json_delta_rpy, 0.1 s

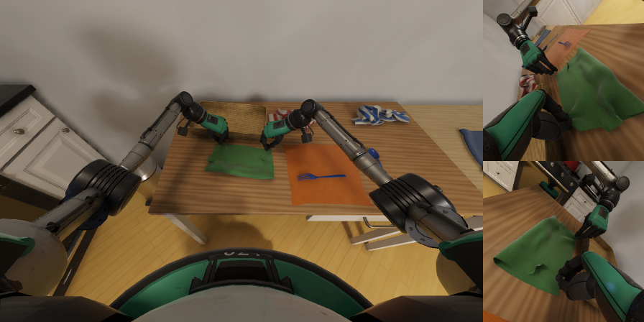R 532 -117 860, 5 2 -100, 11 99 3, 0, tips 15 48 122, 24 54 125, 5 51 123, -10 41 61, -22 40 55. L 566 89 860, 12 -3 -99, 7 100 -3, 0, tips 14 -41 124, 23 -44 123, 6 -47 126, -10 -43 56, -22 -42 51. Base. Head 0 52. Camera 95 0 1376, 58 0 -82, 0 -100 0

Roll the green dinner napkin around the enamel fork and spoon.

{"right": {"position": {"x": 1.6, "y": 1.0, "z": -1.6}, "rotation": {"roll": -0.2, "pitch": 0.4, "yaw": 1.1}, "grip": 0.40, "thumb": {"thumb_x": -0.1, "thumb_y": -4.0, "thumb_z": 0.2}, "index": {"index_x": -0.3, "index_y": 2.0, "index_z": -0.3}, "middle": {"middle_x": -0.2, "middle_y": 2.5, "middle_z": -0.4}}}
